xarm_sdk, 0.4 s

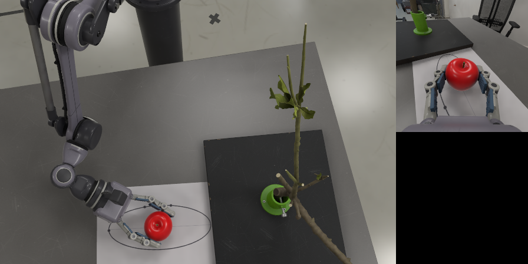R 562 -73 41, 54 75 -39, 83 -55 8, 61. Camera 656 -8 998, -30 5 -95, 17 99 0
arm.set_servo_cartesian([562.0, -73.1, 41.4, 167.6, -66.7, 67.9])
arm.set_gripper_position(491)

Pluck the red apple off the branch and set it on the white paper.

arm.set_servo_cartesian([562.0, -73.2, 34.7, 167.6, -66.6, 68.0])
arm.set_gripper_position(414)
